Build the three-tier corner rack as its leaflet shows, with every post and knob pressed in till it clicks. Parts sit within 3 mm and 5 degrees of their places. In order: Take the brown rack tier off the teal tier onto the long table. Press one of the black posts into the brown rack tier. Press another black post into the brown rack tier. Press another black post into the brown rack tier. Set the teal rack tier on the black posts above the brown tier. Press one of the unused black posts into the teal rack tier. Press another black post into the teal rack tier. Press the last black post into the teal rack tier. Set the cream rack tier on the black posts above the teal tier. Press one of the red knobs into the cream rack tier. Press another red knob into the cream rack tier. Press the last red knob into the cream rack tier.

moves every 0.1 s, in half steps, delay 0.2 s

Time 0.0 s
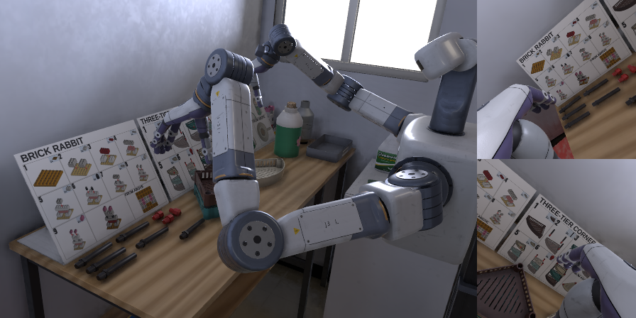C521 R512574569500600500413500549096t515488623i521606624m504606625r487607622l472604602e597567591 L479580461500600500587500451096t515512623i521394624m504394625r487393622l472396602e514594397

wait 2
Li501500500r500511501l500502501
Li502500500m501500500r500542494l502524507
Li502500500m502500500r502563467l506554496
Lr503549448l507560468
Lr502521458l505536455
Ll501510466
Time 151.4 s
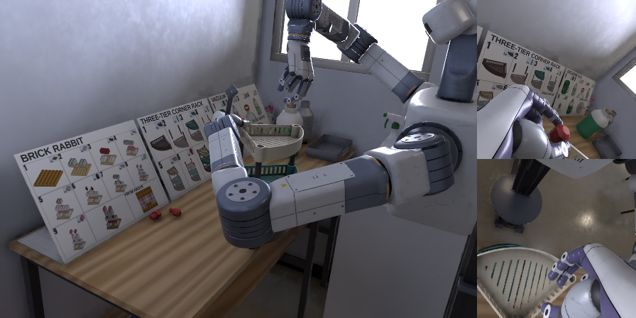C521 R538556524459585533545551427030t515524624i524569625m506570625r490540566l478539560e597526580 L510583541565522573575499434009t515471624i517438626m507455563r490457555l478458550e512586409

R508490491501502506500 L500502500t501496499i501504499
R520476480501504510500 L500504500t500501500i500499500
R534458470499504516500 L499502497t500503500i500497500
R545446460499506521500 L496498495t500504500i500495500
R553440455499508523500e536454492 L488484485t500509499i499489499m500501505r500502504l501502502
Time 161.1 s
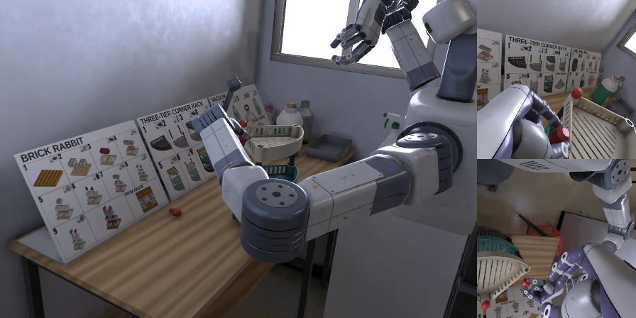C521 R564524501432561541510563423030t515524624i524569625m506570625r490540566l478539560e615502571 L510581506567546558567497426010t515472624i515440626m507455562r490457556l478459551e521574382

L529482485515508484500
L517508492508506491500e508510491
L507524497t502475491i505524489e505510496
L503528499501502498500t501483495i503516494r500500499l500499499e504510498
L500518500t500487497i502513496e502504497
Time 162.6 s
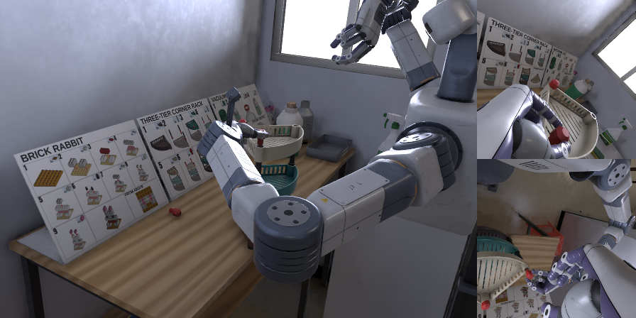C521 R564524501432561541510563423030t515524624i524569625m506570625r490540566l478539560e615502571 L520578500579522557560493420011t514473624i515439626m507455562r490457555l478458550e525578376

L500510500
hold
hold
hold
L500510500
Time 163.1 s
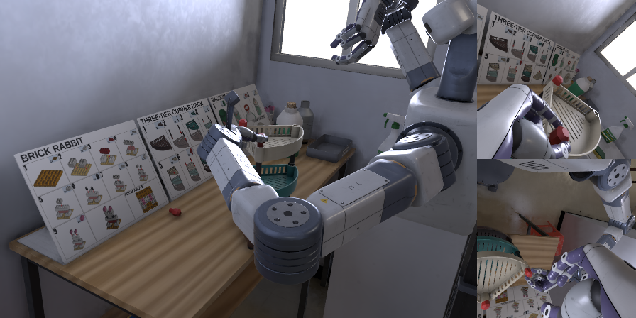C521 R563524501432561541510563423030t515524624i524569625m506570625r490540566l478539560e615502571 L520580500579522557560491420011t514473624i515439626m507455562r490457555l478458550e526578376

L500518500503500499500
L500524500
L498520499503500499500
L498514499
L500508500t501483495i503516494
L500498500t500480494i503519493
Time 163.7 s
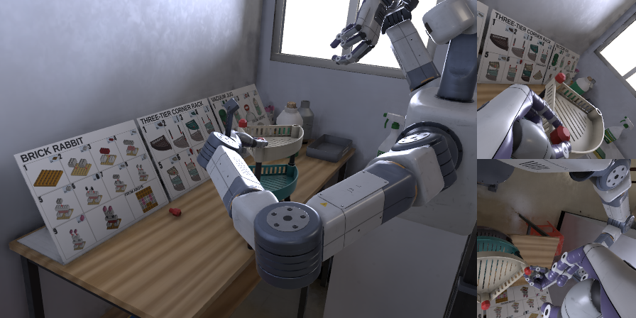C521 R564524501432561541510563423030t515524624i524569625m506570625r490540566l478539560e615502571 L520584500579521557559493420011t516473624i515439626m507455562r490457555l478458550e526580376

L500490500t501478493i504521491
L500490500t502475492i504524490
L500492500t501483495i502517494
Lt500481494i500518493
Lt501478493i501521491
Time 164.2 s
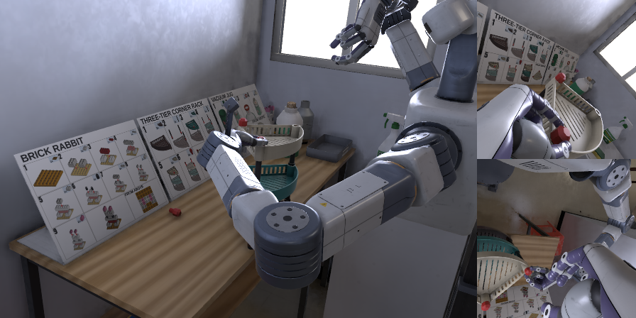C521 R563524501432561541510563423030t515524624i524569625m506570625r490540566l478539560e615502571 L521583500580521557559492420010t516473624i519440626m507455562r490457555l478458550e526580376

Lt501486496i501514495
L498502499t500495499i500505499
L498504499t500501500i500499500
Lt501503500i501497500
L494496494t500505500i500496500
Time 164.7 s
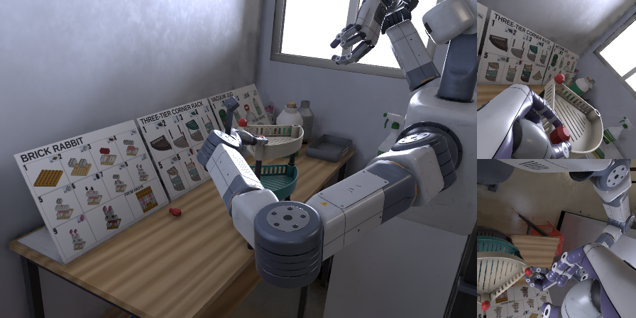C521 R563524501432561541510563423030t515524624i524569625m506570625r490540566l478539560e615502571 L520582500579521557559492420011t515473624i516438626m507455562r490457555l478458550e526580376

L483482486t500511500i500487499m500501505r500502504l500500503
L471470482t500506500i499490499m500502507r500501503l500501504
L464476489501504510500t500502500m499501508r500502507l501503506
L462492499499508521500i499499500m499500506r500501504l501502503
L465514513498510529500t499498500m500500504l501502504
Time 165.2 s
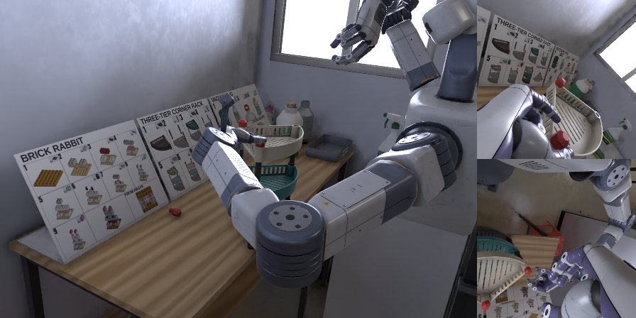C521 R564524501432561541510563423030t515524624i524569625m506570625r490540566l478539560e615502571 L517579497579521557560492420026t516482624i516427625m507456567r490458558l478458553e526579375

L469530523499512535500m500500503r500500502
L473538528499514535500r500501503e475508543
L474538529498514537500r500500502l500500502e477502540
L475536527498512537500r500500502
L475536527498512537500
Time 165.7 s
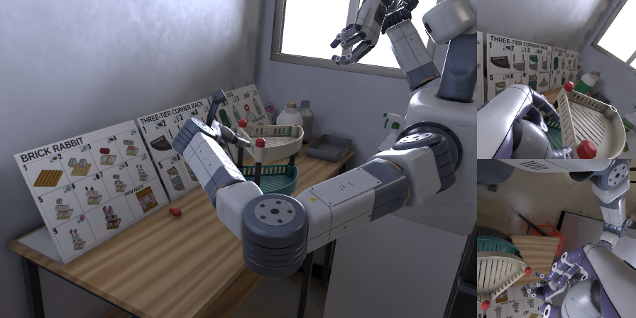C521 R563524501432561541510563423030t515524624i524569625m506570625r490540566l478539560e615502571 L508584500576542549551506414024t515480624i515426625m506457574r490460564l479461558e521581384

L473536528498512539500
L474538526498514539500
L475538527498514537500
L475538527498512537500
L474538526498512537500
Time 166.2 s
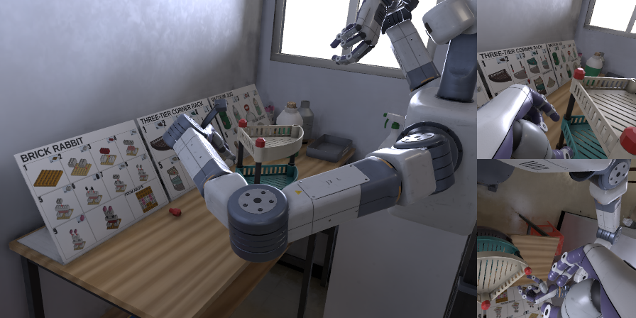C521 R564524501432561541510563423030t515524624i524569625m506570625r490540566l478539560e615502571 L501595507563567540536520409024t515480624i515426625m506457574r490460566l478461560e516582394

L474538526499514538500
L477538525499514538500
L478540526498512537500
L477540525498512537500
L478540524498514539500e493496526
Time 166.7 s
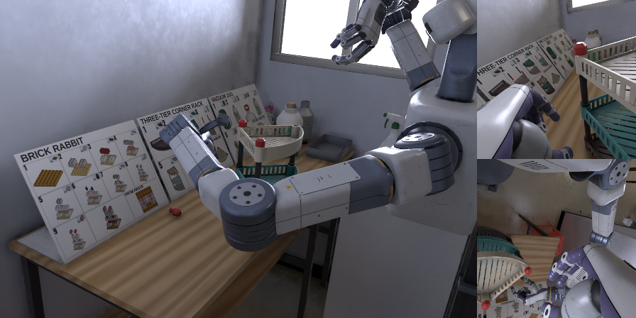C521 R564524501432561541510563423030t515524624i524569625m506570625r490540566l478539560e615502571 L494606514542585532516528405024t515480624i515426625m506457574r490460566l478461560e513584404

L477540525499514538500e495496523
L477538525498512537500e496502524
L478540526498512537500
L478540526498512537500
L477542525499514538500
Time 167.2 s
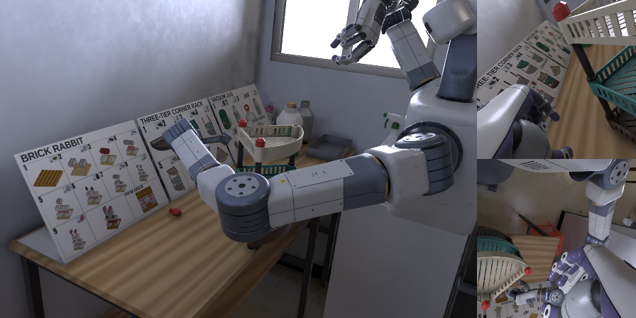C521 R564524501432561541510563423030t515524624i524569625m506570625r490540566l478539560e615502571 L486617520514595527495528404024t515480624i515426625m506457574r490460566l478461560e511585412

L476544523499514538500
L478544524498512537500
L478542524498512537500
L477542525498514539500
L477544525498514539500
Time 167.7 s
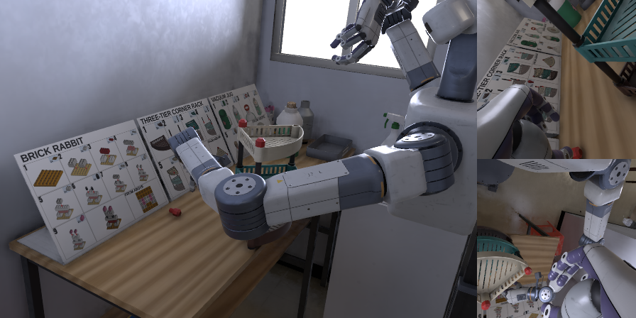C521 R564524501432561541510563423030t515524624i524569625m506570625r490540566l478539560e615502571 L480627526488596525477522405024t515480624i515426625m506457574r490460566l478461560e511588419

L477544525499514538500
L477544525499512535500
L476546523499512535500
L480546520498512532500e505514522
L484546514499506521500
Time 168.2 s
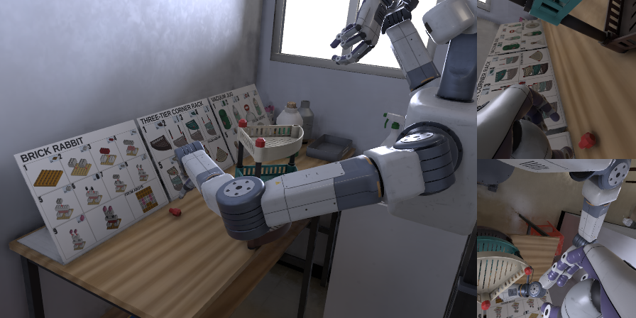C521 R564524501432561541510563423030t515524624i524569625m506570625r490540566l478539560e615502571 L472639534457586527458508409024t515480624i515426625m506457574r490460566l478461560e512592425

L486540510501502510500
L492526505
L499510502
hold
hold
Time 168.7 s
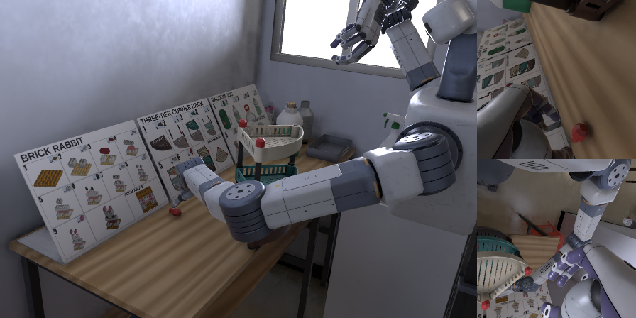C521 R563524501432561541510563423030t515524624i524569625m506570625r490540566l478539560e615502571 L467649537445578530453500412024t515480624i515426625m506457574r490460566l478461560e514597430

L496516502498498499500
L494532506498496499500
L494540506499496497500
L494536506
L494530501500498500500
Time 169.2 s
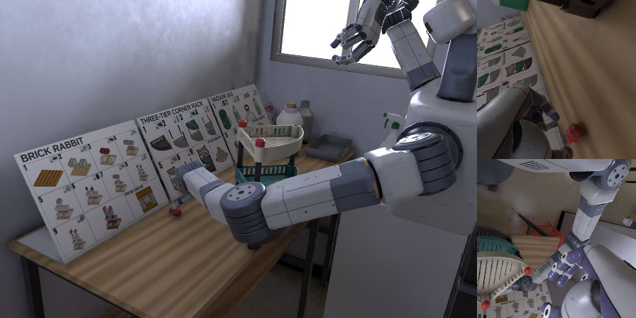C521 R564524501432561541510563423030t515524624i524569625m506570625r490540566l478539560e615502571 L467653538445579528454500411024t515480624i515426625m506457574r490460566l478461560e514598432

L496520502
L497510501
hold
hold
Lt500495500i499505500
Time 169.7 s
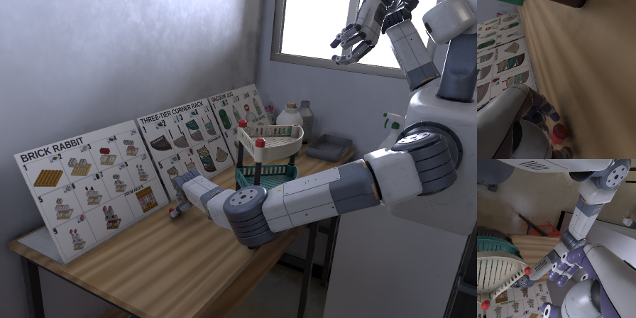C521 R564524501432561541510563423030t515524624i524569625m506570625r490540566l478539560e615502571 L466660538445579528455500411024t515480624i515426625m506457574r490460566l478461560e516602435

hold
Lt500495500i500505500
Lt500496500i500506500
Lt500496500
Lt500496500i500506500
Lt500496500i500506500
